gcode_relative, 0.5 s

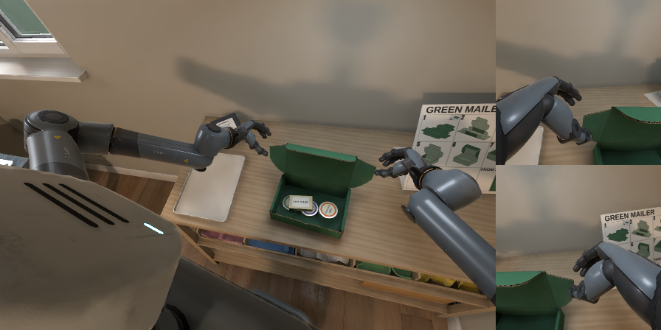R 609 -193 990, 8 63 -78, 99 -16 -4, 29, tips 16 24 124, 26 69 125, 6 70 125, -13 40 66. L 574 165 991, 19 -59 -78, -93 -36 4, 63, tips 16 -7 124, 27 -86 125, 6 -86 125, -13 -40 67. Base. Camera 112 -113 1649, 45 36 -82, 44 -89 -15

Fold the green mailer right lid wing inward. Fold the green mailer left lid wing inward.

T1 G91 G1 X3.6 Y29.5 Z-36.5 A0.0 B0.0 C0.0 S29.3
T2 G91 G1 X3.1 Y-27.7 Z-37.8 A0.0 B-0.5 C0.5 S31.8
T2 M100 (thumb) -0.2 -15.4 0.1
T2 M100 (index) -2.2 16.6 0.1
T2 M100 (middle) 0.0 15.0 0.1
